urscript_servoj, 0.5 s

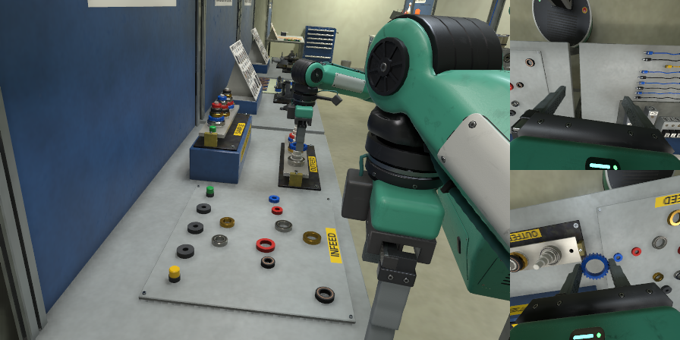R joints 80 72 -68 117 93 -102 36, 481 -381 159, 0 1 -100, -16 99 1, 51. L joints 121 86 -82 133 -60 115 -125, 319 388 293, 0 -1 -100, 0 100 -1, 110. Torso joints 605. Camera 380 703 537, 19 -90 -40, -97 -24 7
servoj([1.3950, 1.2597, -1.1918, 2.0507, 1.6297, -1.7770, 0.6266]) # right
rq_move(136) # right
servoj([2.1063, 1.4975, -1.4308, 2.3245, -1.0414, 2.0077, -2.1881]) # left
rq_move(0) # left
set_torso([0.605])

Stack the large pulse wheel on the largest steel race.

servoj([1.3582, 1.3884, -1.1615, 1.8486, 1.5927, -1.7776, 0.3005]) # right
rq_move(159) # right
